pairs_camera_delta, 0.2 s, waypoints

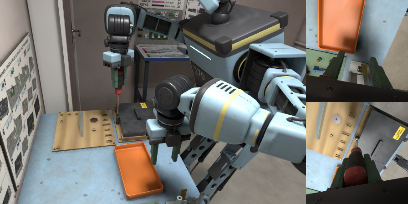R -128 -72 849, -7 89 46, 62 -32 72, 29. L 32 157 634, -9 87 48, 96 -6 28, 50. Base. Camera 1399, 9 -87 -48

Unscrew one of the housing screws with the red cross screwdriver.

R: position x=-1 y=+2 z=+3 rotation rx=+5.2 ry=-48.6 rz=-25.6 grip=-29 | L: position x=-1 y=+0 z=+0 | base forward=+1 left=-1 turn_left=+0.0
